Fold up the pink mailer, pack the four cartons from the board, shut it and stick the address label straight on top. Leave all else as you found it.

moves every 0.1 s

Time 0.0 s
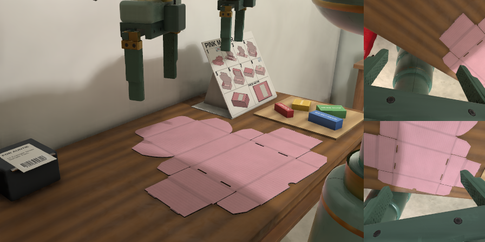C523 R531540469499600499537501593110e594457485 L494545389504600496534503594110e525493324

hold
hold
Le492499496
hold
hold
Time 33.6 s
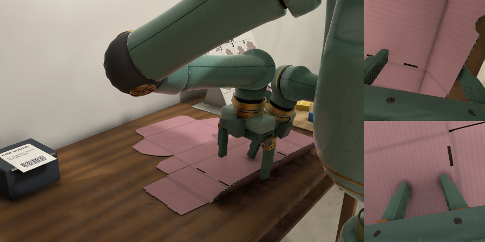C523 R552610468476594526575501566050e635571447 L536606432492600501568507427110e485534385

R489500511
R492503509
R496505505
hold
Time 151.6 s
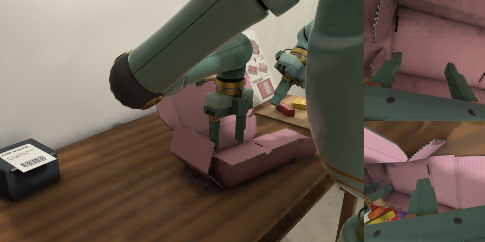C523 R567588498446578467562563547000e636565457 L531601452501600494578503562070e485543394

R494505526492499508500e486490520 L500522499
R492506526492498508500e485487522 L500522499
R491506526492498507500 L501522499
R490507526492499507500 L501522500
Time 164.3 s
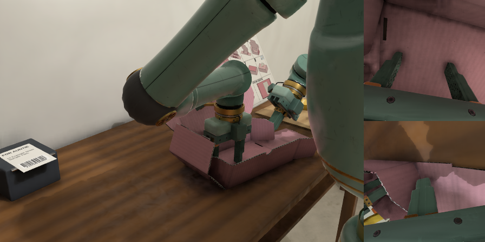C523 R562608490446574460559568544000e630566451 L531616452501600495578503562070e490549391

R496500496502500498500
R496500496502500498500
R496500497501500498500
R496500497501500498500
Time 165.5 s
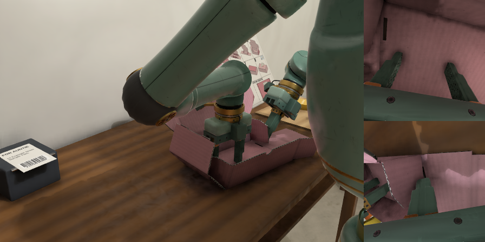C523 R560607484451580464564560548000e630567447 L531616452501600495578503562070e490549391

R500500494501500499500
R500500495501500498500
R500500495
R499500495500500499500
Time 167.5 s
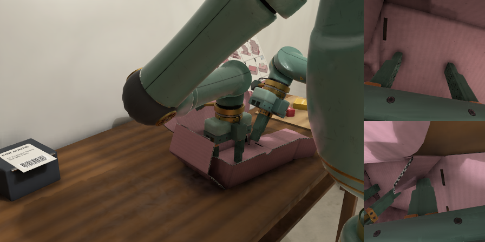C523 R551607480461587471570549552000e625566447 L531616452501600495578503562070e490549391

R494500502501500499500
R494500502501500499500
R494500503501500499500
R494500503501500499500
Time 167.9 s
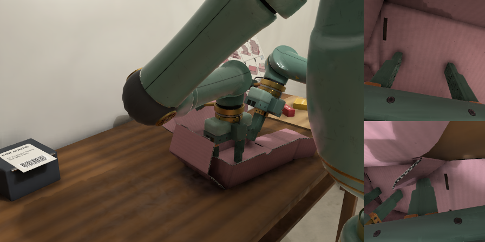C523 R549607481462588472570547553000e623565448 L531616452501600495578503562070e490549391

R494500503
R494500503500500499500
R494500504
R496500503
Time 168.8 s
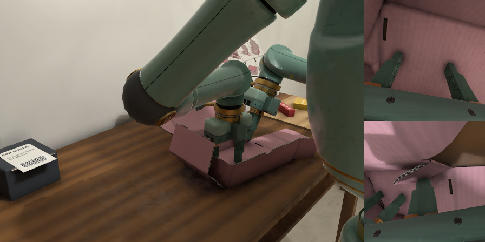C523 R546606482463589472571546553000e621563450 L531616452501600495578503562070e490549391

R509496491
R514494487
R515493487
R515491488499500501500
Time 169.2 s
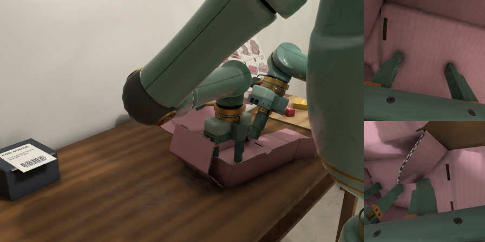C523 R552604477462589473571546553000e625566445 L531616452501600495578503562070e490549391

R516489491498500502500
R517488494497500503500
R518488496497500503500
R518488498496500504500
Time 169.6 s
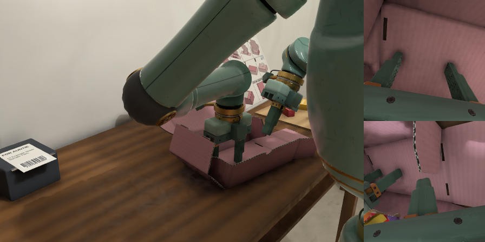C523 R559599474459586471569551552000e631568441 L531616452501600495578503562070e490549391

R519488500496500504500
R521489500496499504500e515503497
R522491500496499505500
R522492500495500505500
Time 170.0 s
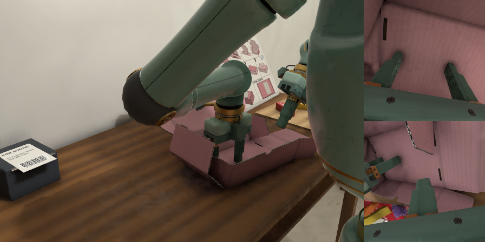C523 R568594474453582466565558549000e638570439 L531616452501600495578503562070e490549391

R522493500495500505500
R522495499496500504500
R522498498496500504500e519501495
R522500497496500504500e518501493
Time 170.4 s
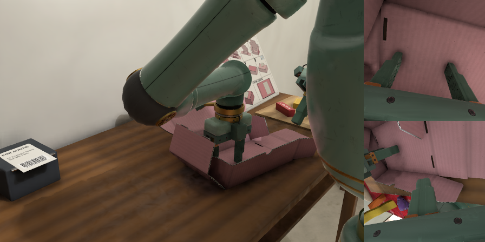C523 R578592473448576462561565545000e647570438 L531616452501600495578503562070e490549391

R522501496496499504500e519500492
R522503496497499504500
R521504495497500503500
R519506494497500503500
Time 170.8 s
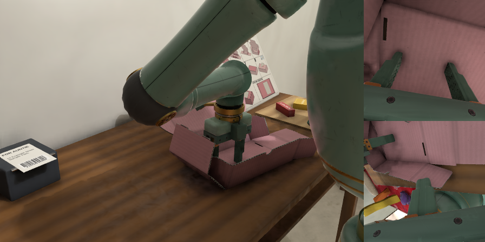C523 R586593471444572459557570543000e655570434 L531616452501600495578503562070e490549391

R517508493497500503500
R512508494
hold
R501501500
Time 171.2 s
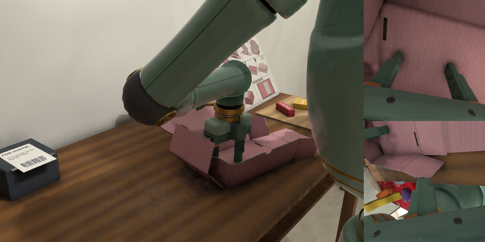C523 R592596469441569457555573541000e659570430 L531616452501600495578503562070e490549391

hold
hold
R500502500
R500503499
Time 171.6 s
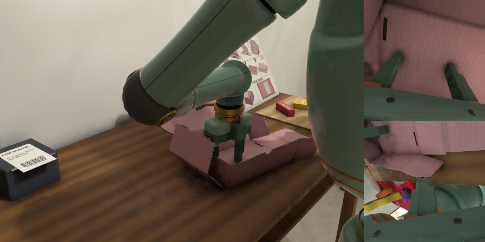C523 R593596468442569457555573541000e659570430 L531616452501600495578503562070e490549391

R501504498499500501500
R502505498e497501493
R502505498
R501505498
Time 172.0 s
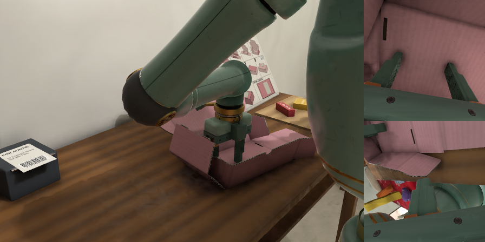C523 R594598467441568456554574540000e659570427 L531616452501600495578503562070e490549391

R501505498
R501505497
R500505497499500501500
R500505498
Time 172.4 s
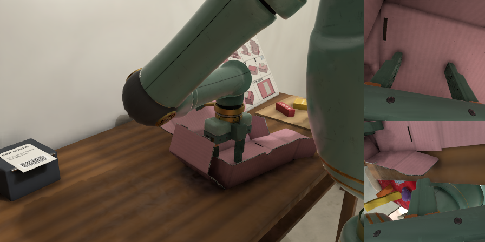C523 R594600466440567456554574540000e658570425 L531616452501600495578503562070e490549391

R500505498
R500505498
R499505497
R498505497
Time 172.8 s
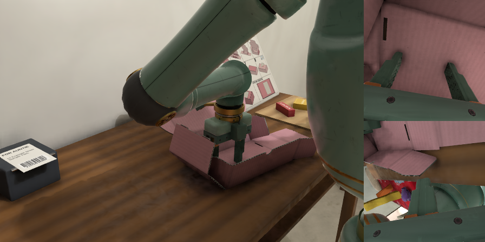C523 R594602464440567456554574540000e658570424 L531616452501600495578503562070e490549391

R498505497
R498505498
R498505498
R497504498e493500495
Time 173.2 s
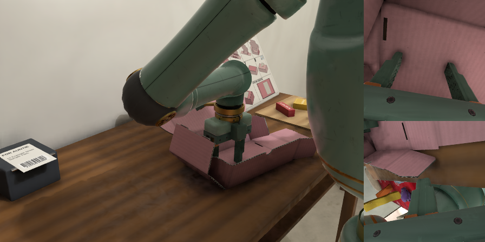C523 R593604463440567456554574540000e656570422 L531616452501600495578503562070e490549391

R497504498
R497505498
R497505497
R497504497
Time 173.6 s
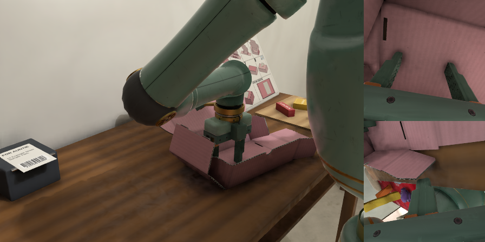C523 R592606462440567456554574540000e654570420 L531616452501600495578503562070e490549391

R497504498
R496505498
R496505498
R496504498
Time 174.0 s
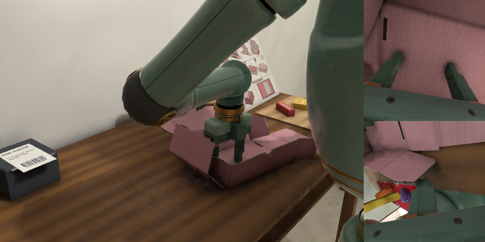C523 R591608461440567456554574540000e653570419 L531616452501600495578503562070e490549391

R496504498
R496504498
R496504498
R496504498
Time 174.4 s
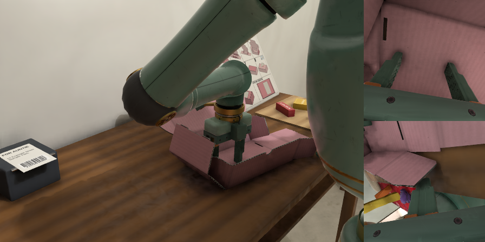C523 R589609459440567456554574540000e651570418 L531616452501600495578503562070e490549391

R496504498
R497503498
hold
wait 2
R499500502
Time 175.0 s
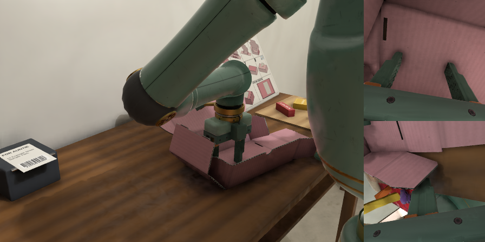C523 R589610459440567456554574540000e650570417 L531616452501600495578503562070e490549391

R498500504
R498500506e495501504
R498500507
R498500507
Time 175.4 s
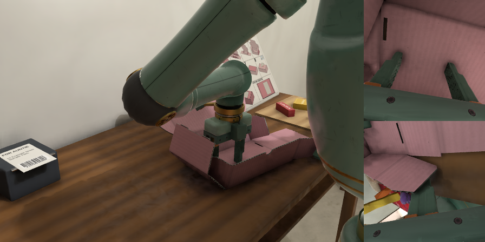C523 R588610460440567456554574540000e649570418 L531616452501600495578503562070e490549391

R498500507
R498501507
R498501507
R498500507
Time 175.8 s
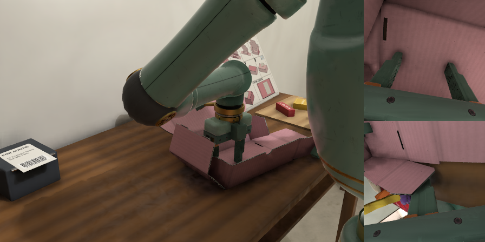C523 R587610463440567456554574540000e648570421 L531616452501600495578503562070e490549391

R498500506
R498500506
R498500507
R498500507
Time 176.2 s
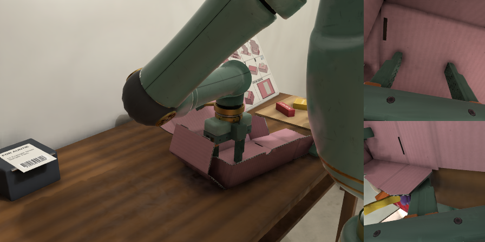C523 R587610465440567456554574540000e648571423 L531616452501600495578503562070e490549391

R498500506
R497500506
R496500506
R495500505
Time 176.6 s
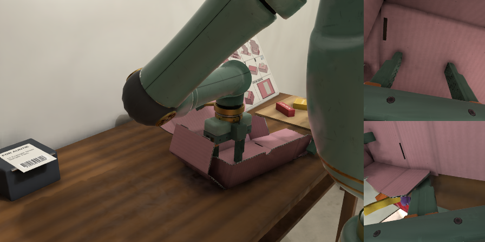C523 R586610468440567456554574540000e647571426 L531616452501600495578503562070e490549391

R496500505
R496500505
R496500506
R496500506e494500504
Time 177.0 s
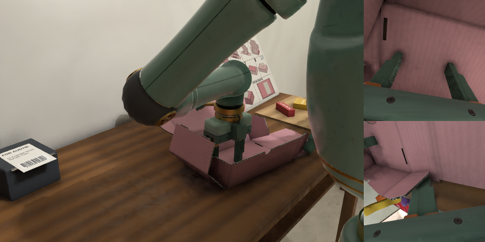C523 R584610469440567456554574540000e646571428 L531616452501600495578503562070e490549391

R496500506
R496500506
R495500505
R495500505
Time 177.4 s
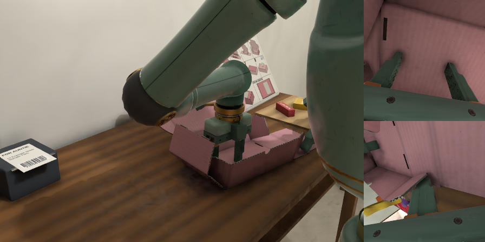C523 R583610471440567455554574540000e644571429 L531616452501600495578503562070e490549391

R494500504
R494500504
R494500504501500499500
R494500505
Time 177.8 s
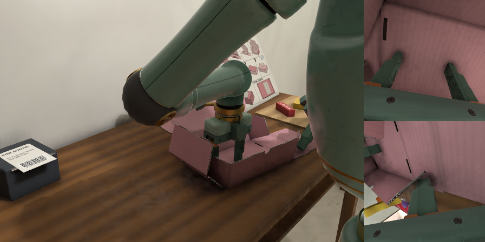C523 R581610473441567456554574540000e643571431 L531616452501600495578503562070e490549391

R494499505
R494499504
R494500503500500499500
R494500503501500499500
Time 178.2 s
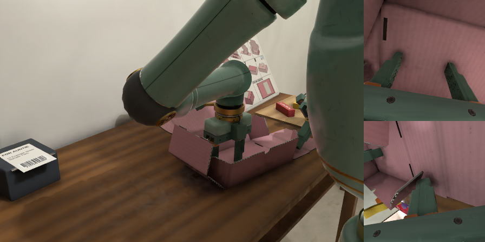C523 R578609474441568456554573541000e641571433 L531616452501600495578503562070e490549391

R494500502
R493499502501501499500
R493500502
R494500502501500499500
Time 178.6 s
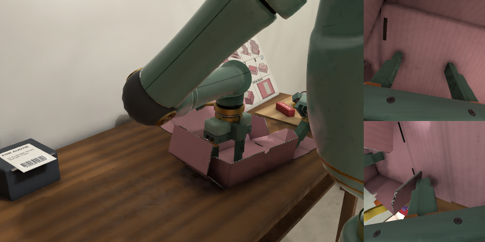C523 R576609475442570457556572542000e640570433 L531616452501600495578503562070e490549391

R494500502
R494499502500500499500
R494500501500500499500
R494500500501500499500
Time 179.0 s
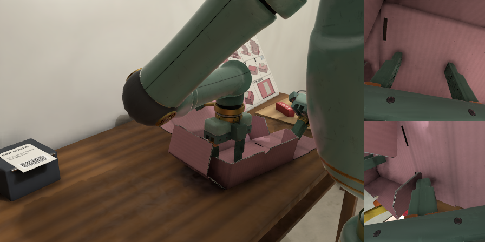C523 R574609475443570457556571542000e638570434 L531616452501600495578503562070e490549391

R494500499501500499500
R494499499501500498500
R494500499501500498500e500500502
R493500500501500499500e501500502
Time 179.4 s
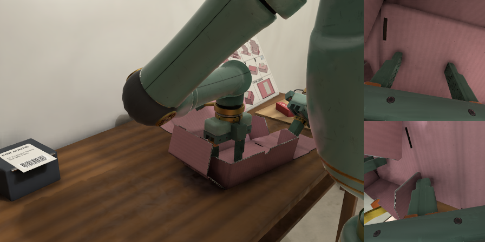C523 R571609474445573459558569543000e637570434 L531616452501600495578503562070e490549391

R494500500501500499500e501500502
R494499499501500499500e500500501
R495500499e500500501
R497500500
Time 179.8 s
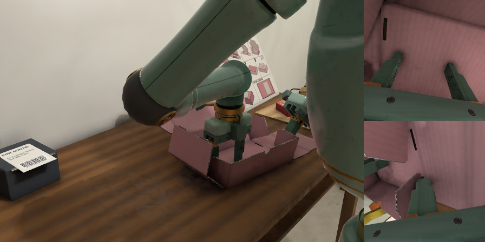C523 R569608474446574460559567545000e637570435 L531616452501600495578503562070e490549391

hold
hold
R498500500500500499500
R496500499501500498500
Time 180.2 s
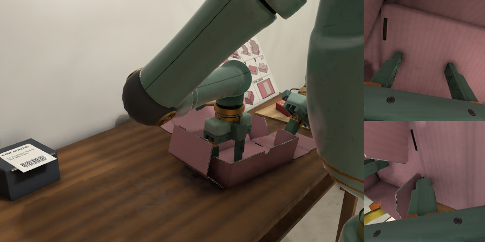C523 R569608474446574460559567545000e637570435 L531616452501600495578503562070e490549391

R495500498502500498500
R495500498502501498500
R495500498501501498500
R495499498501500498500
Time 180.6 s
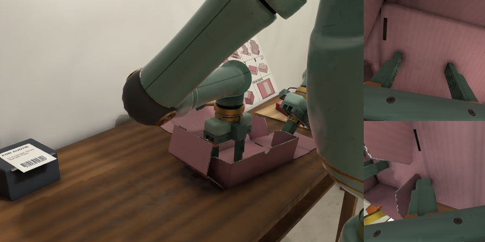C523 R567608472448577462562564546000e636570434 L531616452501600495578503562070e490549391

R494499498501500498500e501500503
R494500498501500498500e502500503
R495500497502500498500e502500503
R496500497502500498500e503500502
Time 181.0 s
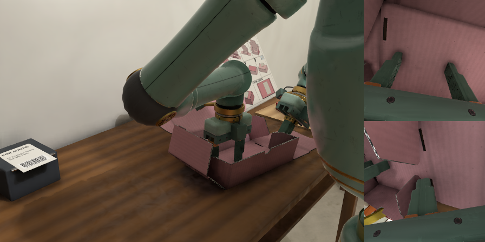C523 R565608471451579464563561547000e636570435 L531616452501600495578503562070e490549391

R496500497501500498500e502500501
R496500497501500498500
R495500496501500498500
R496500496502500498500
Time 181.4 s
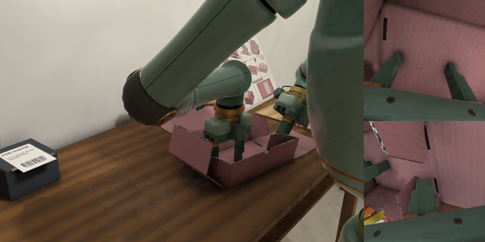C523 R564608470453581466565558549000e636570435 L531616452501600495578503562070e490549391

R497499496502500498500
R497499496501500498500
R497500495501500498500
R497500495501500498500e501501501
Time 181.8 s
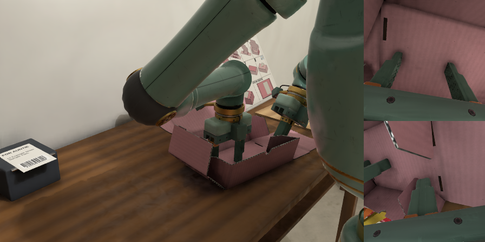C523 R562607467455583468567555550000e636570433 L531616452501600495578503562070e490549391

R497500495501500498500e503501503
R498500496501500498500e504500503
R498500495501500498500e503500502
R498500495502500498500e503500501
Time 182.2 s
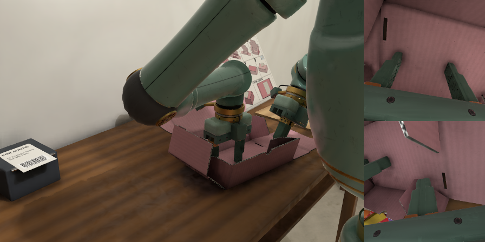C523 R562607465458585469568552551000e637570434 L531616452501600495578503562070e490549391

R498501496502500498500
R499501495501500498500
R499500495501500498500
R499500495501500498500
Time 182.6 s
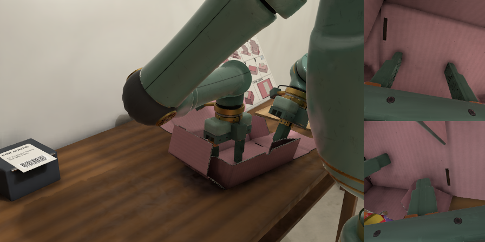C523 R561607463461587471570549552000e637570433 L531616452501600495578503562070e490549391

R499500495
R499500495501500499500
R499500495501500498500
R500500496
